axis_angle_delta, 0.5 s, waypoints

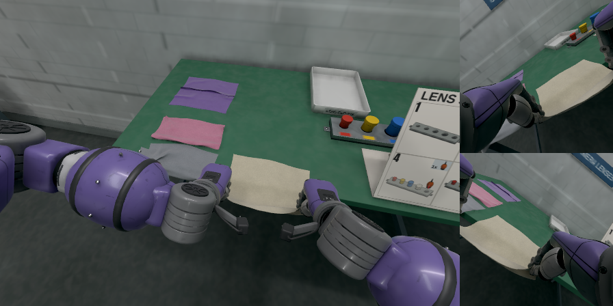R 395 -113 70, 16 0 -99, 99 0 16, 0, tips 17 42 124, 25 48 125, 6 46 125, -11 43 56. L 389 88 73, 16 0 -99, -99 0 -16, 0, tips 15 -40 125, 24 -47 125, 6 -48 126, -10 -43 56. Base. Head 12 50. Camera 139 16 541, 63 13 -77, 21 -98 0

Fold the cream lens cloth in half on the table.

right position: 3.7 0.0 4.1; rotation: 0.07 -1.00 -0.01 1.5; gripper: 0.1; thumb: 0.5 4.2 -2.8; index: -1.0 -2.2 -1.2; middle: -0.3 -2.1 -1.5; ring: 0.0 0.0 0.0
left position: 3.8 0.0 4.6; rotation: 0.05 -0.95 -0.32 1.4; gripper: 0.0; thumb: 0.6 -4.4 -2.8; index: -0.8 2.0 -1.2; middle: -0.3 2.2 -1.6; ring: 0.0 0.0 0.0
base: 0.0 0.0 0.0
